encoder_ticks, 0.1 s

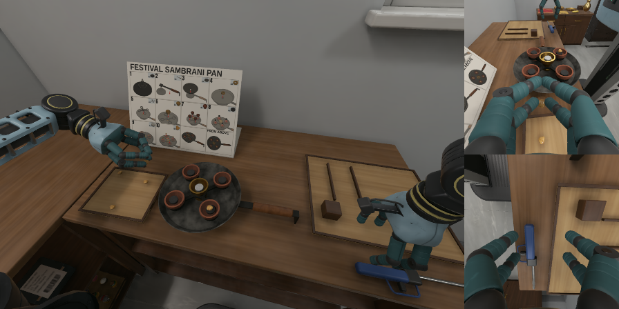R joints 65 74 -53 137 94 -103 59, 334 -247 105, 0 0 -100, 100 4 0, 66, tips 19 -41 132, 19 41 131, -19 41 131, -19 -41 131. L joints 70 84 -74 88 151 -88 -4, 419 319 144, -6 -89 -46, -100 7 0, 0, tips 19 7 131, 19 -7 131, -19 -12 132, -19 12 132. Torso joints 551. Base. Head 12 45. Camera 132 18 494, 69 15 -71, 21 -98 0
2785,2889,1443,3609,3121,872,2720,66,19,-41,132,19,41,131,-19,41,131,-19,-41,131,2842,3001,1211,3048,3761,1043,2008,0,19,7,131,19,-7,131,-19,-12,132,-19,12,132,551,0,0,2048,2185,2559

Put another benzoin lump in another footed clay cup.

2785,2890,1443,3609,3121,873,2720,66,19,-41,132,19,41,131,-19,42,131,-19,-42,131,2836,2990,1219,3139,3757,1152,2069,0,19,5,130,19,-3,130,-19,-5,130,-19,7,130,551,0,0,2048,2185,2559
